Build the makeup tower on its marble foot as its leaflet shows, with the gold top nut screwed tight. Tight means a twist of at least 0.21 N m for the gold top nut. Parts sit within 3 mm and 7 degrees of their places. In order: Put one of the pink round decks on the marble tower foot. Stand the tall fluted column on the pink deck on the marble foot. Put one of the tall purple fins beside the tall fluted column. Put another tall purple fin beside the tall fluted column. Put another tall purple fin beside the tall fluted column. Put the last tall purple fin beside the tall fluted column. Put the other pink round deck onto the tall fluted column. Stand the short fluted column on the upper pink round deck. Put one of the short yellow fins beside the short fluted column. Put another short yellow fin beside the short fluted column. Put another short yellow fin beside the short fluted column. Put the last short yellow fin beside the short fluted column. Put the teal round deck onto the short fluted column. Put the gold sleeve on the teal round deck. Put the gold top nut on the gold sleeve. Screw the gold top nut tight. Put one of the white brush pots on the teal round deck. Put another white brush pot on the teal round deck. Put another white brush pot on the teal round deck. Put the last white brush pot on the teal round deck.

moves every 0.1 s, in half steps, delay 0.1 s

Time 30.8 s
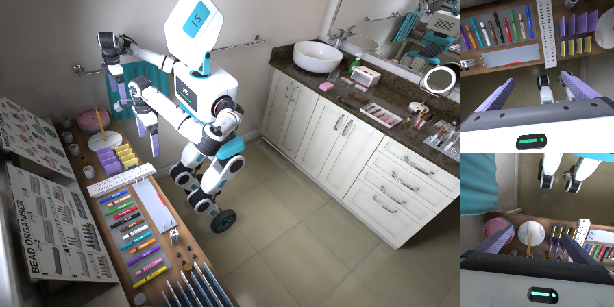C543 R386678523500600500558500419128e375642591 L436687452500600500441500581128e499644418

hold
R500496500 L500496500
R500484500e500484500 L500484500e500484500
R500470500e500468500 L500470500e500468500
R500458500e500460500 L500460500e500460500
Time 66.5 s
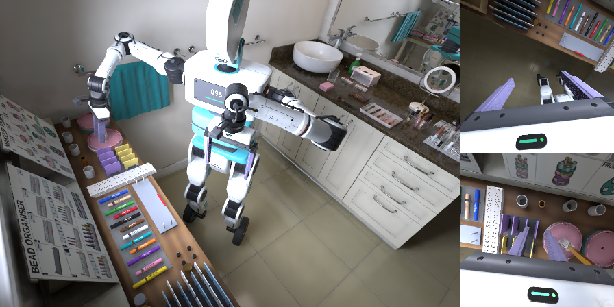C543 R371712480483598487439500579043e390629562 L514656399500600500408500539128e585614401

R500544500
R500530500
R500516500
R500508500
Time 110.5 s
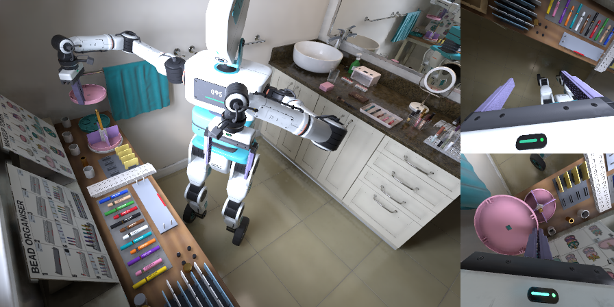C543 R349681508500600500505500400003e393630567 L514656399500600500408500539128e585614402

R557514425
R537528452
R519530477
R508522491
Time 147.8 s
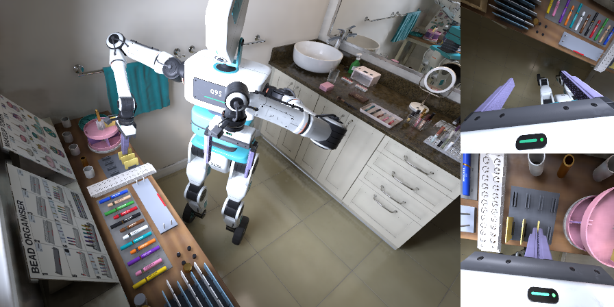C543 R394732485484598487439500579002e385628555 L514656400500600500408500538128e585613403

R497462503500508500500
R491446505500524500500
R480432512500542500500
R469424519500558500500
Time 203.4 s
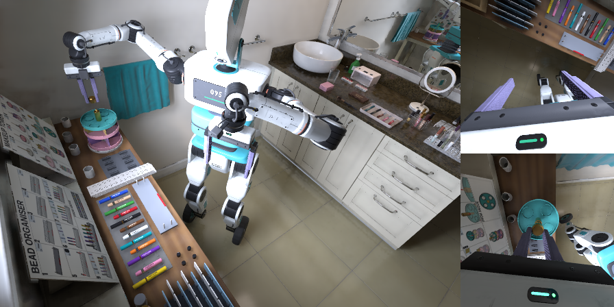C543 R361677509500600500591500541031e399618573 L514656400500600500408500538128e585614403

L501500498
hold
hold
R503512500
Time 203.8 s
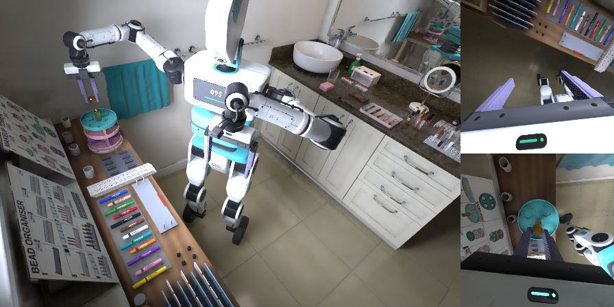C543 R361677509500600500591500541031e399618573 L514656399500600500408500538128e585614403

R506524499
R506532499
R503534500
R502526501
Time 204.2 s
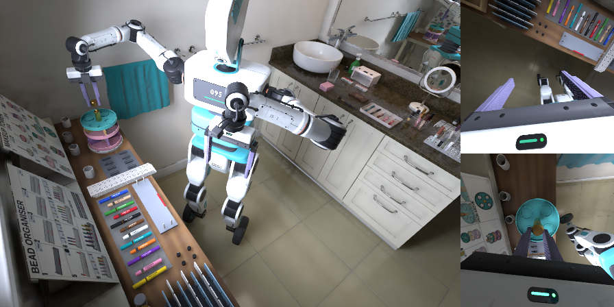C543 R362682509500600500591500541031e400617573 L514656399500600500408500538128e585614403

R500516500
R500510500
hold
hold
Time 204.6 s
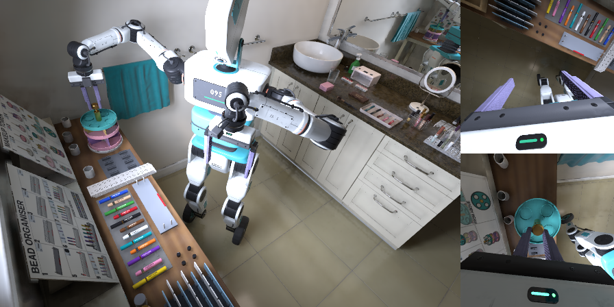C543 R362686509500600500591500541031e400617573 L514656399500600500408500538128e585614403

hold
R500500500
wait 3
R501502498
R500504497
R501508498
R500508500
R500508500
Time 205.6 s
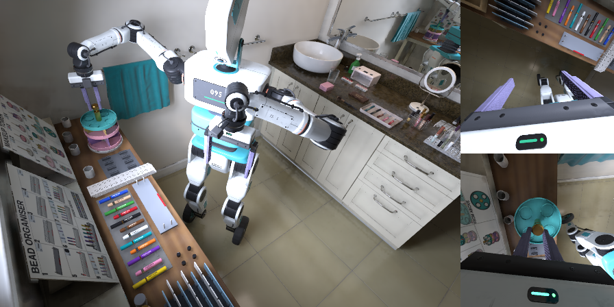C543 R362687508500600500591500541031e400617573 L514656399500600500408500538128e585614403

R500508500
R500508500
R500506500
R500500500
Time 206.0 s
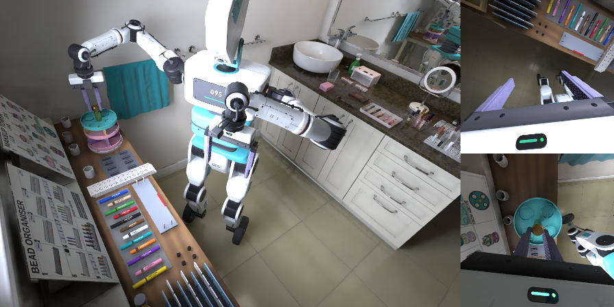C543 R362688508500600500591500541031e400617573 L515656399500600500408500538128e585614403

hold
hold
hold
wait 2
R498500499500516500500
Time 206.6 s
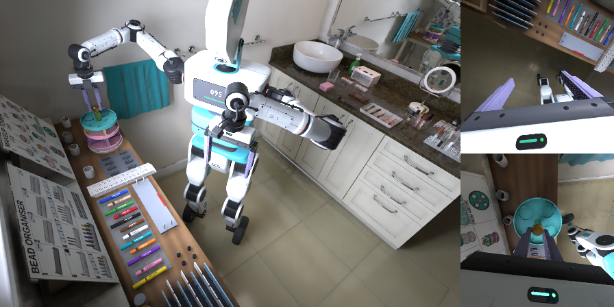C543 R362688508500600500591500541031e400617573 L514656399500600500408500538128e585614403

R498500499500534500500
R497500497500546500500
R496500499500554500500
R496500499500556500500
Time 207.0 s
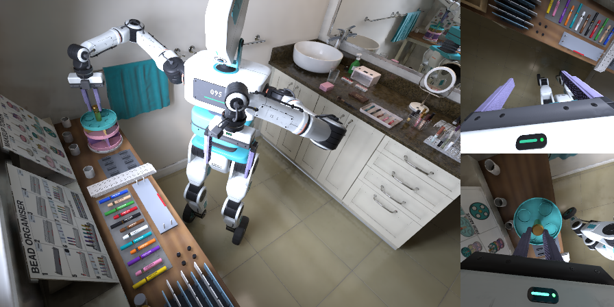C543 R361688508500600500598500519031e399616573 L514656399500600500408500538128e585614403

R496500499500554500500
R497500500500542500500e498502499
R497500500500530500500
R500502500500524500500
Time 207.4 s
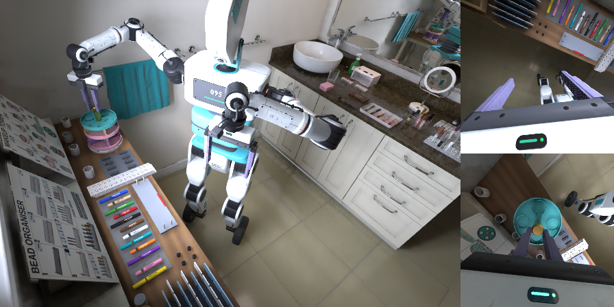C543 R360688508500600500598500481031e399616572 L514656399500600500408500538128e585614403

R499502502500522500500e505472494
R500502500500520500500e510448488
R500502500
hold
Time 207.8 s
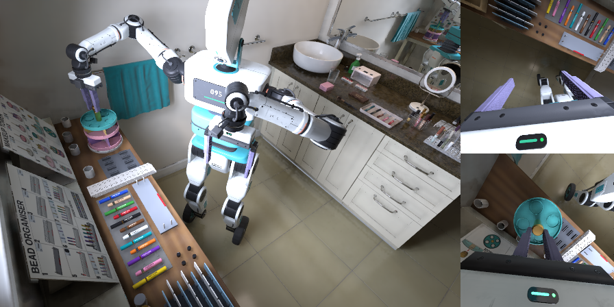C543 R360688508500600500593500464031e400610571 L514656399500600500408500538128e585614403

hold
hold
R500502500500500500514
R500502500500500500509
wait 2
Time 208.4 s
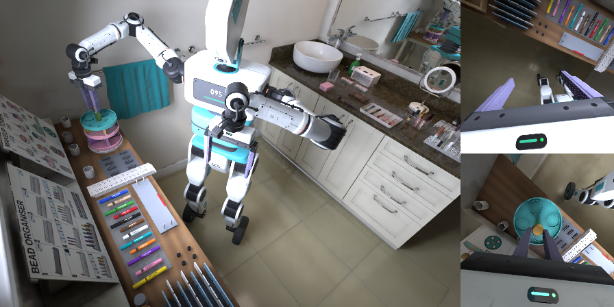C543 R360688508500600500593500463039e400609570 L515656399500600500408500538128e585614403

hold
hold
R502498501500488500500
R503500505500458500500
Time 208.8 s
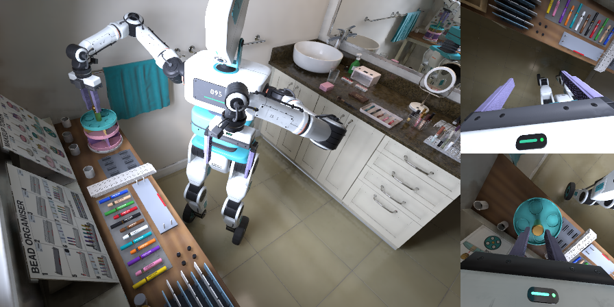C543 R360688508500600500593500463040e400609570 L514656399500600500408500538128e585614403

R504500508500426500500
R504500511500404500500
R502500510500394500500
R502500504500390500500
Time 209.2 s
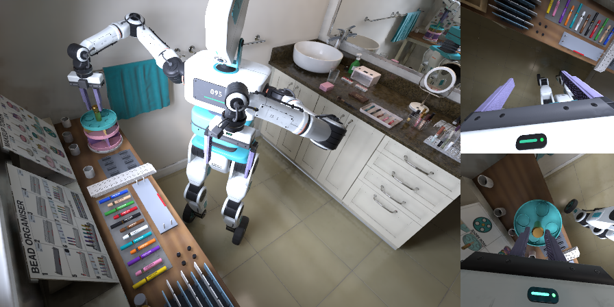C543 R361688510500600500599500513040e402610572 L514656399500600500408500538128e585614403

R502500501500388500500e498520506
R500502500500388500500
R500502500500390500500
R500500500500390500500
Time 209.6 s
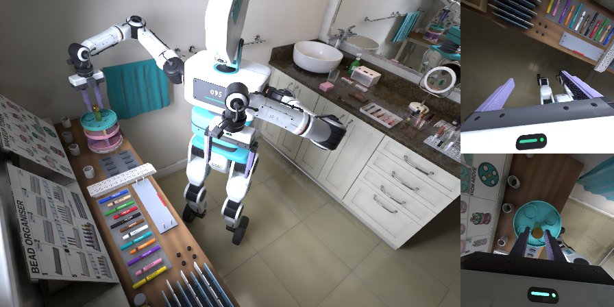C543 R361688510500600500555500583040e402613574 L514656399500600500408500538128e585614403

R500500500500388500500e496516502
R499500502500388500500
R500500500500390500500
R500500500500390500500
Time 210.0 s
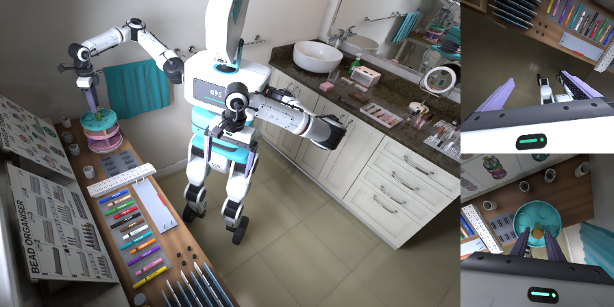C543 R361688511500600500473500596040e401616574 L514656399500600500408500538128e585614403

R500500500500390500500e497514503
R500500500500390500500
R500502500500388500500
R500502500500388500500
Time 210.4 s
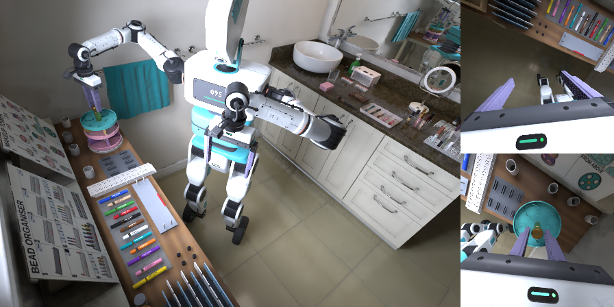C543 R361688511500600500410500544040e400618574 L514656399500600500408500538128e585614403

R501500498500390500500e496514499
R500500500500390500500
R499500502500388500500
R500500500500388500500
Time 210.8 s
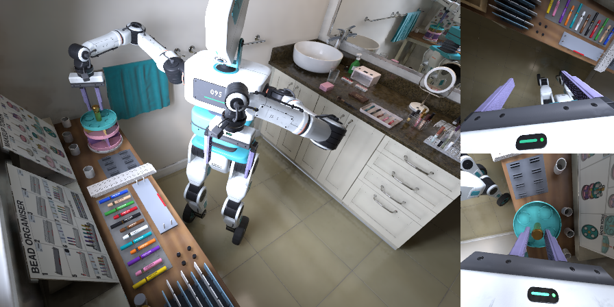C543 R361689510500600500408500461040e400620575 L514656399500600500408500538128e585614403

R500500500500390500500e497512500
R500500500500390500500
R500500500500390500500
R500502500501388498500
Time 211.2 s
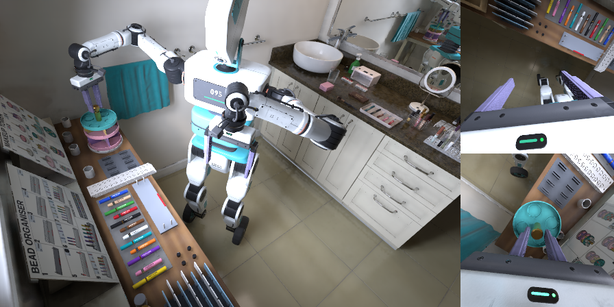C543 R361689511500600499470499405040e400622575 L514656399500600500408500538128e585614403

R500500500501406498500e497510500
R500500500500450500500
hold
hold
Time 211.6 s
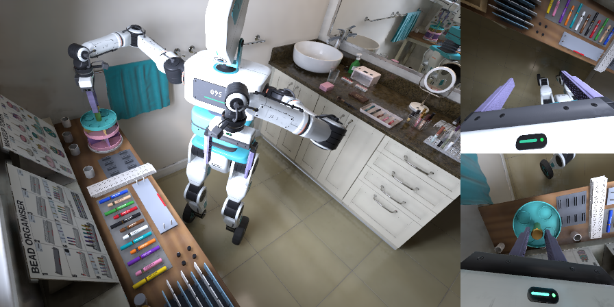C543 R361689511500600500533500406040e400623575 L514656399500600500408500538128e585614403

R500500500500502500460
hold
hold
hold
